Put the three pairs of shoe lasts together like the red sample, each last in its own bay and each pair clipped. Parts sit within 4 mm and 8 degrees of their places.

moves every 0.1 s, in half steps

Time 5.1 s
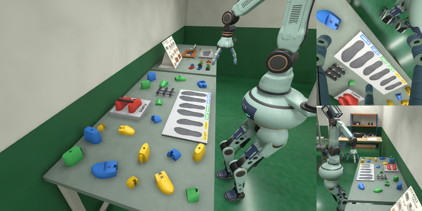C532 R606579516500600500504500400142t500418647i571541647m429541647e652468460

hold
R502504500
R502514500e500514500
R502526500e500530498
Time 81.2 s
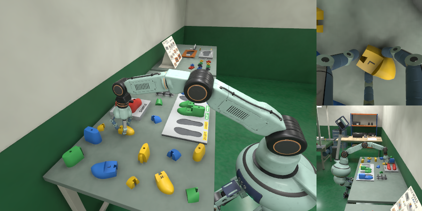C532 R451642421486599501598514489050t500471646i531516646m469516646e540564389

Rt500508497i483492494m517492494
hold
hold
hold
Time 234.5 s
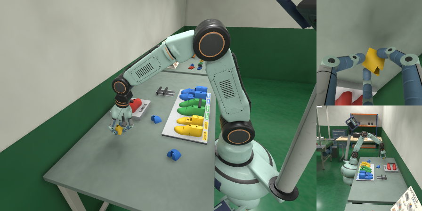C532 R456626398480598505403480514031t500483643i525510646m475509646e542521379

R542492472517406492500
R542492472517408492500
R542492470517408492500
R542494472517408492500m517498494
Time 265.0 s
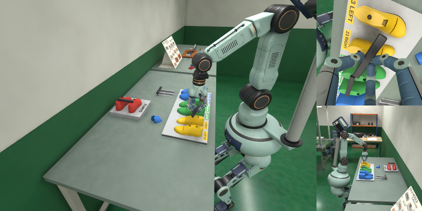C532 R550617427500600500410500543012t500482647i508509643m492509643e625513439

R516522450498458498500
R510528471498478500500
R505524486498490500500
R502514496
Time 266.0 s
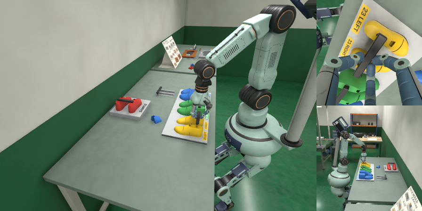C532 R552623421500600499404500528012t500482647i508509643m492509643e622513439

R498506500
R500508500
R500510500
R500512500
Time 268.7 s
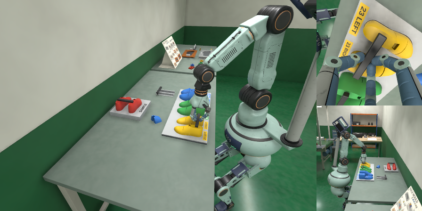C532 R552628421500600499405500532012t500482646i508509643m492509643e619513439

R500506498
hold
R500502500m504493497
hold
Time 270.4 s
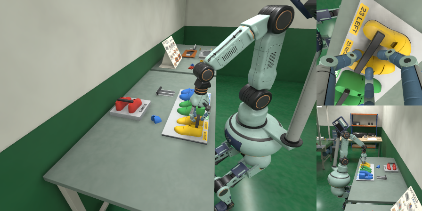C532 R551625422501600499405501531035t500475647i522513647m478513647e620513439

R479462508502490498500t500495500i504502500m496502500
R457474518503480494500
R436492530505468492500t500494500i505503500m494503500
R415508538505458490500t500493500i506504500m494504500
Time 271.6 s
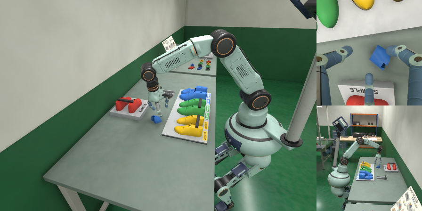C532 R502628445523596516419528448071t500457647i538522647m462522647e570536437

R473518510500486496500
R488508505
hold
hold
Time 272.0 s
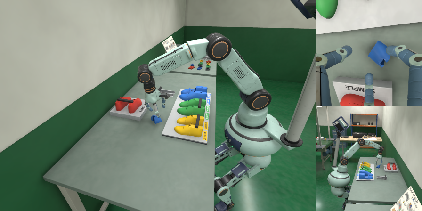C532 R499630446523596516422529445071t500456647i538522647m462522647e566540437

R502502498
R500512498
R500524500
R500540500
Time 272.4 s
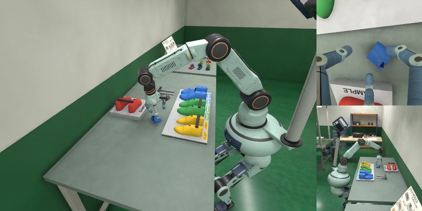C532 R499634446523596516422528445072t500456647i538522647m462522647e565540437

R500552500
R500546500
R500530500
R502514500
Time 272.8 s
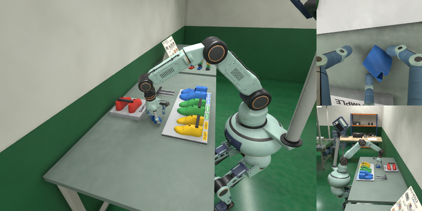C532 R500642446523596516422529445071t500456647i538522647m462522647e562543437

hold
hold
R500502500t500506500i495497500m505497500
Rt500512500i489494500m511494500
Rt500512500
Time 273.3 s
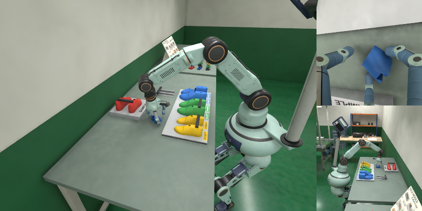C532 R500642446523596516422528445062t500461647i534520647m465519647e562543437

Rt500513500i489494500m511494500
Rt500513500i500501500m500501500
Rt500513500m500502499
Rt500500499i494498498m507498498
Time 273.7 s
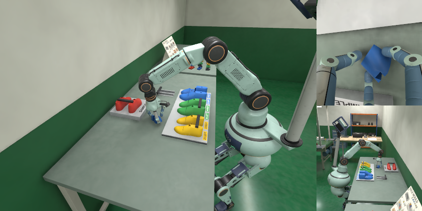C532 R500642446523596516422528445047t500478647i532517648m467517647e562543437

Rt500500498i488494497m512494497
Rt500503497i482491495m518491495
Rt500508496i480491493m520491493
hold
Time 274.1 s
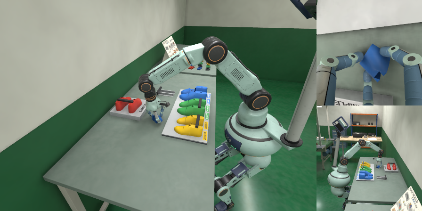C532 R500642446523596516422528445042t500479645i530513647m469513647e562543437

hold
Rt500504498
hold
hold
R500484502
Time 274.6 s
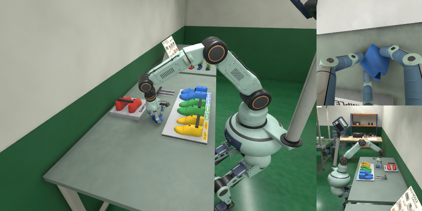C532 R500642446523596516422528445041t500480644i530513647m469513647e562543437

R500468504502502500500
R507456507502510504500
R514448517505522508500i480495493
R525458532509544511500
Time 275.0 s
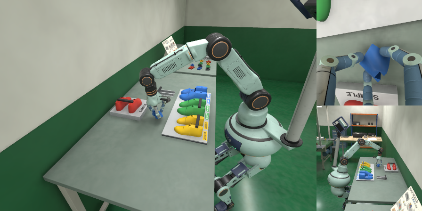C532 R501633448522596516417527452041t500480644i530513647m469513647e567538438

R536472543512564517500
R543480552512576521500
R549480558514584523500
R549480560512588523500m520495493
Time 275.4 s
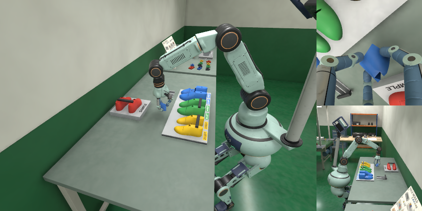C532 R510628459516598515401515506041t500480644i530513647m469513647e578530441

R549480560510588521500
R549482560508588521500
R549482560508590521500
R549482560506590522500
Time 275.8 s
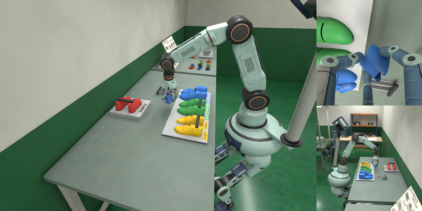C532 R520625472508599513426498567041t500480644i530513647m470513646e589522443

R550482562504588522500
R548482562502588520500
R549484560500588520500
R549484560500590520500
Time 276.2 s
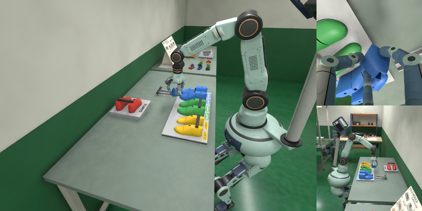C532 R530621485500599511486489598041t500480644i530513647m470513646e599518443

R549484560498590518500t500503499
R549486560496588518500
R551490560494588519500
R551494560491588517500m520496494
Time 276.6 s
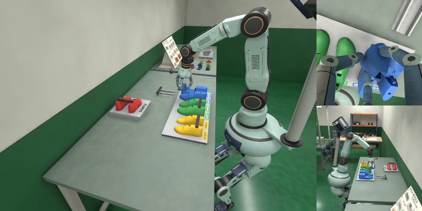C532 R541618499492599509552496585041t500480644i530513647m470513646e605516443

R549494560489588517500
R547496560489588517500
R549496560487588517500
R551498558485586515500
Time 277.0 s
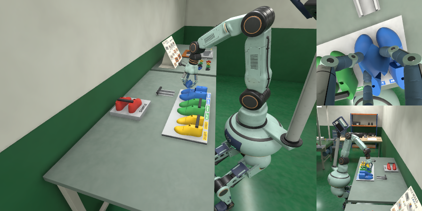C532 R552617512484598508593513533041t500480644i530513647m470513646e607516444

R549500556485584513500i480496493
R540508549485572511500
R532518539489556509500
R518526525494532505500
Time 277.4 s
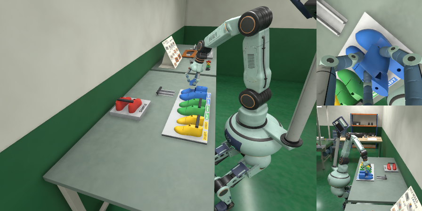C532 R561619523478597506595523478041t500480644i530513647m470513646e606516449

R509528509498514502500
R502518502m521496493
R500504500500502500500
hold
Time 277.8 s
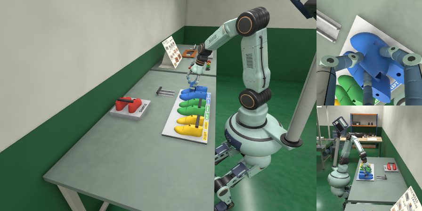C532 R563623524478597507593523471041t500480644i530513647m470513646e605517451

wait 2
R500500500
hold
R502502500502498498500
R502504500
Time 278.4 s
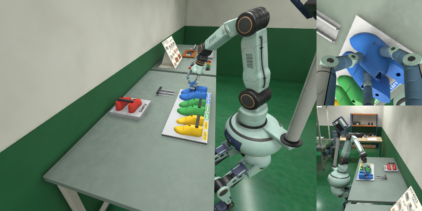C532 R563623524479597507593523472041t500480644i530513647m470513646e605517451

R500504498500498498500
R500506498500498498500i479497493
R502508500
R502510500m521497493
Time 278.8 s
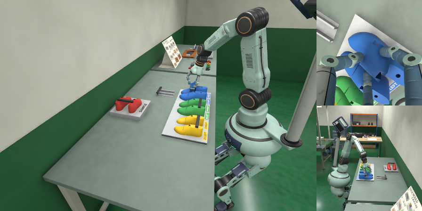C532 R563624524479598507594522473041t500480644i530513647m470513646e605517452

R502510500
R502512500
R502512500
R502510500t500502499
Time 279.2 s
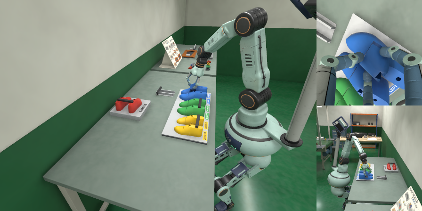C532 R563627524479598507594522473041t500480644i530513647m470513646e604517453

R502510500
R500510500
R500510500
R500510500
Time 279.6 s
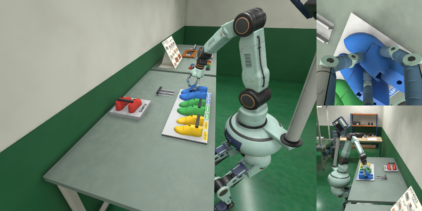C532 R564629524479598507594522473041t500480644i530513647m470513646e603517454

R500512500
R500512500
R500510500t500502500
R500510498
